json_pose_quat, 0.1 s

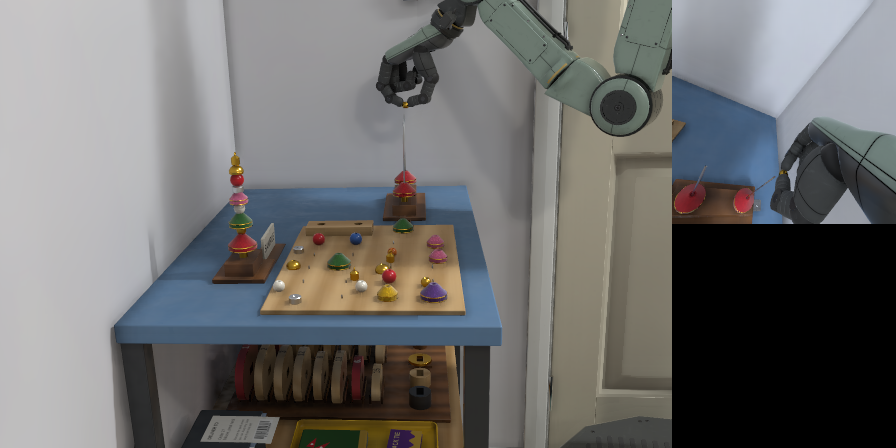R 552 -133 951, 6 -1 -100, 96 -26 6, 0, tips 23 41 129, 24 68 132, 8 52 81, -13 50 72. Base. Camera 276 1308 1155, 27 -92 -29, -96 -27 -4
{"arm": {"position": [0.552, -0.133, 0.951], "rotation": [0.023, 0.794, 0.608, 0.019], "gripper": 0.000, "thumb": [0.023, 0.041, 0.129], "index": [0.024, 0.068, 0.132], "middle": [0.008, 0.052, 0.081], "ring": [-0.013, 0.050, 0.072]}, "base": [0.000, 0.000, 0.000]}

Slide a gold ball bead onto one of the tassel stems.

{"arm": {"position": [0.553, -0.130, 0.949], "thumb": [0.023, 0.044, 0.128], "index": [0.025, 0.065, 0.130], "middle": [0.008, 0.053, 0.081]}}
